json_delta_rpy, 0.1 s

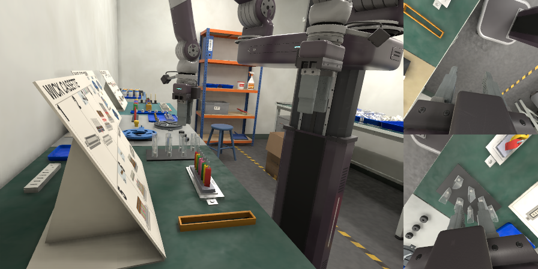R 316 -213 129, 1 0 -100, 84 54 1, 28. L 261 191 234, 1 0 -100, -100 -8 -1, 50. Base. Camera 741 457 284, -58 -78 -24, -81 59 6

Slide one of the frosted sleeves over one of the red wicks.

{"right": {"position": {"x": 1.1, "y": 0.0, "z": -0.4}}, "left": {"position": {"x": 1.3, "y": 0.1, "z": -0.3}}}
